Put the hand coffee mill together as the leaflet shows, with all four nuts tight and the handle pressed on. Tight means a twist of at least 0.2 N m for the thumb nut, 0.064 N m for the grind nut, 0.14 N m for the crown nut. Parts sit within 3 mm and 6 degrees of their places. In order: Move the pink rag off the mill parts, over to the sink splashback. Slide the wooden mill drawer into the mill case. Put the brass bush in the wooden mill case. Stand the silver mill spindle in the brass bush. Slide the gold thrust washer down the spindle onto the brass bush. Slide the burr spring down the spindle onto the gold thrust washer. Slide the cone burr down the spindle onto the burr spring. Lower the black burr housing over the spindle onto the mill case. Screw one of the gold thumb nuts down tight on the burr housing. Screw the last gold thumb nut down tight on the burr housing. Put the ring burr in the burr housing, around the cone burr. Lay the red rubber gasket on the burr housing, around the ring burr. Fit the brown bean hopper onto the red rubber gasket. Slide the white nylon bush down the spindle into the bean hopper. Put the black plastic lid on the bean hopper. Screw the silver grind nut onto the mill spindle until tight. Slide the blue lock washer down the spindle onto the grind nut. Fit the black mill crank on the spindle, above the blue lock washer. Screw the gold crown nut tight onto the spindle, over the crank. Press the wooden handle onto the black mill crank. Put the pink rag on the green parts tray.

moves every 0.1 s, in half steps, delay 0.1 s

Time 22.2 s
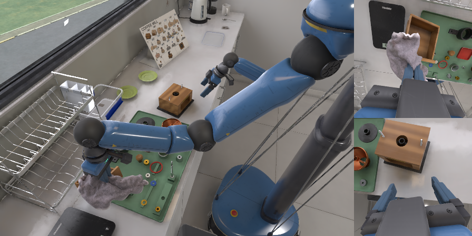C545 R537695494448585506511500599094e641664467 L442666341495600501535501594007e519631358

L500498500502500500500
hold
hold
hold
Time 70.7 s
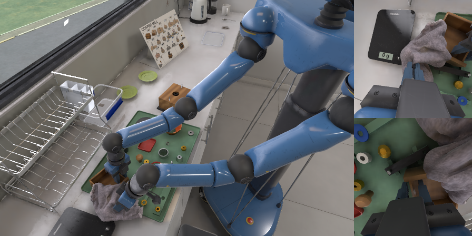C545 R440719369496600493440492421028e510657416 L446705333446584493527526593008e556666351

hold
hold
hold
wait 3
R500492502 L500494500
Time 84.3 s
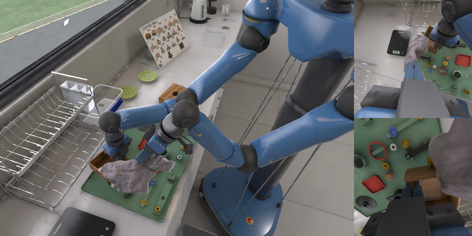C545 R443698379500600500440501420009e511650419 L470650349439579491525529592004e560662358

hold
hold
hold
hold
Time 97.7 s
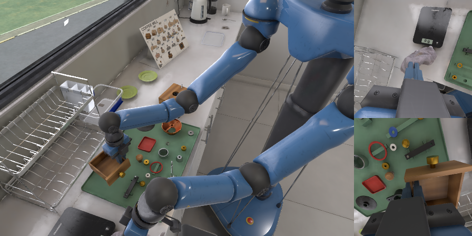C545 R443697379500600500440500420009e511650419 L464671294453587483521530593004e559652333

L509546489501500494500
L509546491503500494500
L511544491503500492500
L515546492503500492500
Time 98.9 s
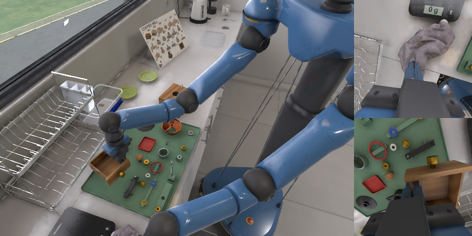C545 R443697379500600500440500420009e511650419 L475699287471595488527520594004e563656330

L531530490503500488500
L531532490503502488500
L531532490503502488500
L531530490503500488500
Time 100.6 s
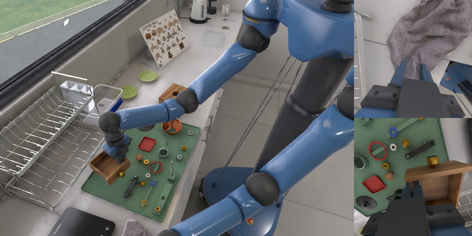C545 R443697379500600500440500420009e511650419 L487713283487599493530511595047e565656327

hold
hold
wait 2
L502486502500500502500
L503472504
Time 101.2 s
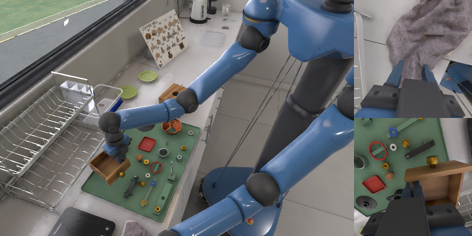C545 R443697379500600500440500420009e511650419 L487713283487599493530511595051e565656327

L507458505500500502500
L509448507500502504503
L507442511497502506500
L506440519497500508495
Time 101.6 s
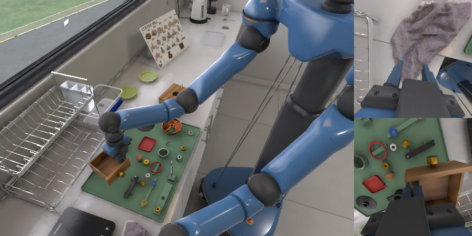C545 R443697379500600500440501420009e511650419 L489701285483598492530513594051e567660328

L505434529497500512500
L503430539496500516489
L503430545494500517500
L503434545494500519500
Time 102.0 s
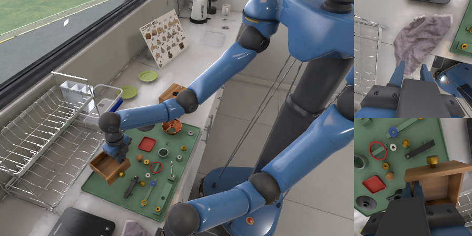C545 R443697379500600500440501420009e511650419 L489688291474596489529519594043e569663331

L502446534496500518500
L501462524499500512500
L499480512
L500496504500500500503
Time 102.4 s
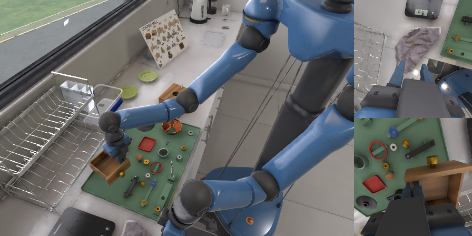C545 R443697379500600500440500420009e511650419 L490678298463592486526525593043e572667335

hold
hold
L502498500
L502498500500500500495
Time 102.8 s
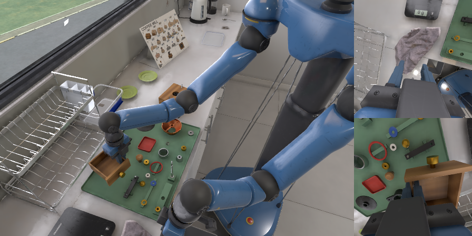C545 R443697379500600500440500420009e511650419 L489678298464592486526525593046e571667336

hold
hold
R500496500 L500496500500500500505
R500486500e500488500 L500486500e502488500
R500472500e500472500 L502474500e502474500
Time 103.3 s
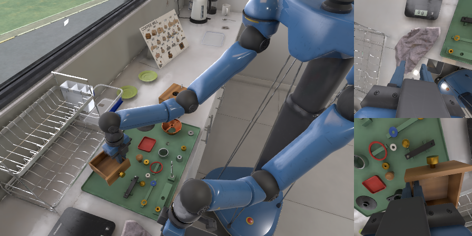C545 R443697379500600500440500420009e511650419 L489677298464592486526525593041e571667335

R502460500e500462500 L502462502e502464500
R504450502e500460500 L502452502e500458500
R502444502e500458500 L502444500e496454498
R500452500e500458500 L502450500e498458500
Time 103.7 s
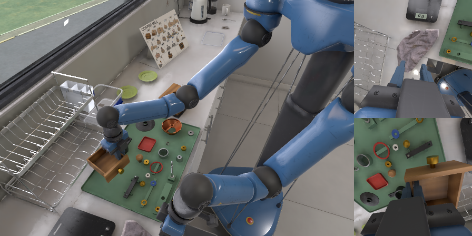C545 R443689379500600500440500420009e511643419 L489670298464592486526525593041e571660335

R500458500e500460500 L500458500e500462500
R500462500e500462500 L500464500e502462500
R500460500e500462500 L500462500e502462500
R502460500e500462500 L500460500e502462500
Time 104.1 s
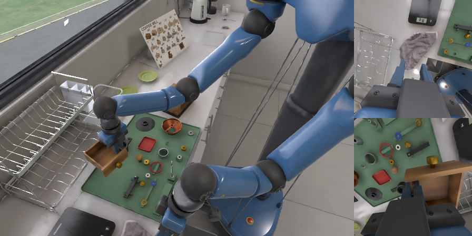C545 R443680379500600500440500420009e511634419 L490660298464592486526525593041e571650335

R502458500e500462500 L500458500e500460500
R502460500e500462500 L502460500e502462500
R500460500e500462500 L502462500e502462500
R500462500e500462500 L502462500e502462500
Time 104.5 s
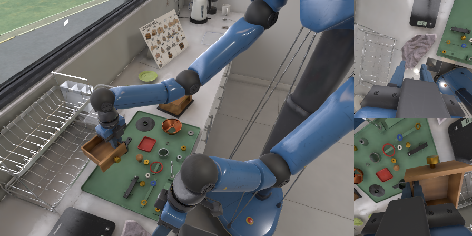C545 R443671379500600500440500420009e511625419 L489651298464592486526525593041e571642335

R500458500e500460500 L500460500e502462500
R502458500e500462500 L500460500e502462500
R502466500e502464500 L502466502e504464502
R502480500e502470502 L502478502e506474503
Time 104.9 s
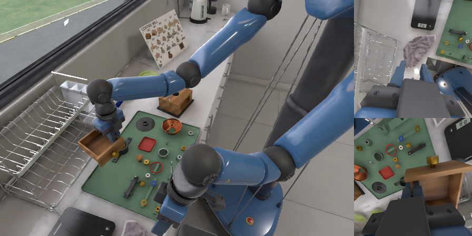C545 R443662379500600500440500420009e511616419 L489643298464592486526525593041e571633335

hold
R500496500
hold
R498496500
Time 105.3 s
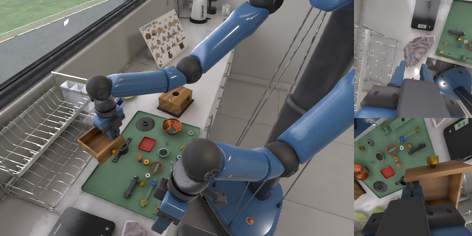C545 R443660379500600500440500420009e511613419 L490640298464592486526525593041e571630336

hold
R503500504500498502500
R514510514500492502500
R525522525500484500500 L502498500
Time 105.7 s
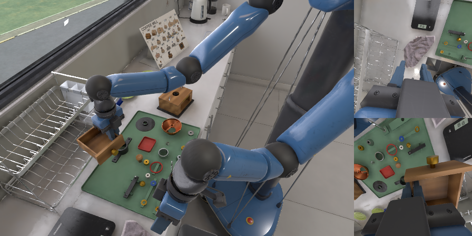C545 R443660379500600500440500420009e511613419 L489640298464592486526524593041e571630336

R536534537500476500500
R545538542498470500500
R549536542500468500500
R548530540500466500500
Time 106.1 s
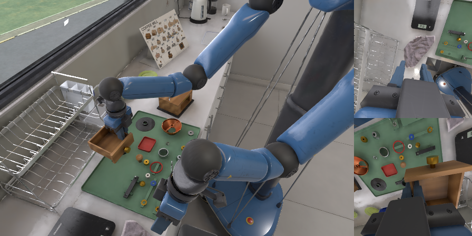C545 R450667386500600500455500411009e519625425 L489640298464592486526524593041e571630336

R548528538500466500500
R546526536500468500500
R544526536500468500500
R544524538500468500500
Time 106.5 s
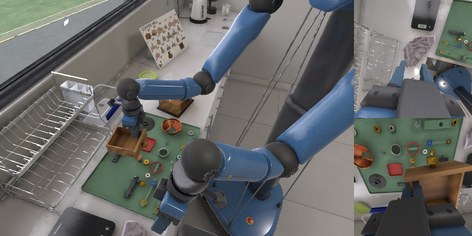C545 R461675396499600500482500402009e531638433 L490640298464592486526524593041e571630336

R546522538500468500500
R548520536500468500500
R548522536500468500500
R544522534500470500500
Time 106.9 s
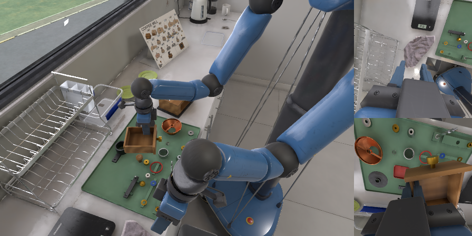C545 R470679403499600500504500400009e539644438 L489640298464592486526524593041e571630336

R535518526500476500500
R524512517500484500500
R511504509500492500500
R502500502
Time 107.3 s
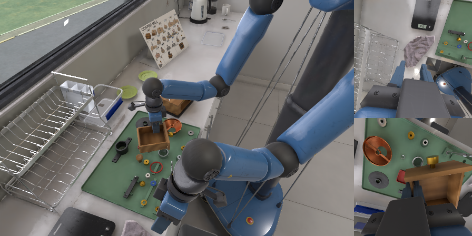C545 R478683409499600500522500402009e547648443 L490640298464592486526525593041e571630336

R500498500500500498500
hold
hold
B500500499
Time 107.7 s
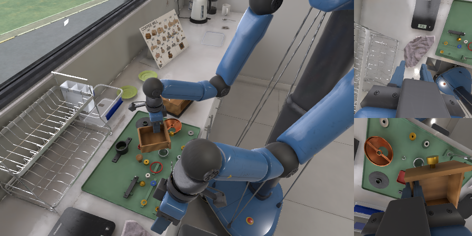C545 R478683409500600500523500403009e547648443 L489640298464592486526524593041e571630336

B499500492
B497499480
B495498467
B493498456
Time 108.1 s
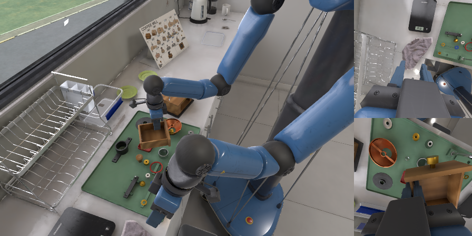C545 R478683415500600500519500402009e548648445 L485640304463592488530524592041e569630337

B492498446
B491497438
R502498500 B490497432
B489498427
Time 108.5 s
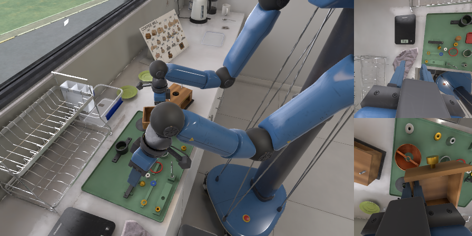C545 R482683443500600500502500400009e555648459 L470640332462592494545524586041e560630349

B489498424
B489497424
B489497427
B490497431
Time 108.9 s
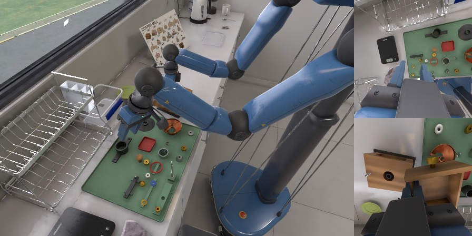C545 R495684476500600500479500402009e570648476 L458640372461592503564524573041e549630368

B491497437
B492498445
B493499455
B495499466
